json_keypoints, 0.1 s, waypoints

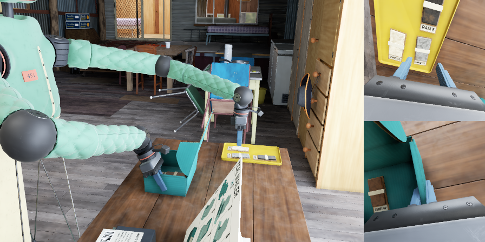R 696 -76 31, 47 1 -88, 3 -100 1, 9. L 937 327 89, -1 -1 -100, 8 -100 1, 62. Base. Camera 1018 -1161 646, -22 93 -30, 97 23 1
{"right": {"points": [640.2, -77.3, 136.9, 696.0, -61.6, 30.9, 697.0, -90.7, 31.1]}, "left": {"points": [938.1, 327.6, 209.0, 940.1, 285.6, 89.3, 933.6, 367.7, 88.7]}, "base": [0.0, 0.0, 0.000]}

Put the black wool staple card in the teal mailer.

{"right": {"points": [640.8, -78.0, 131.5, 696.1, -66.1, 25.2, 697.0, -86.1, 25.3]}, "left": {"points": [1035.6, 339.2, 195.8, 1036.8, 297.8, 75.9, 1033.7, 380.0, 75.8]}, "base": [0.0, -0.1, 0.000]}
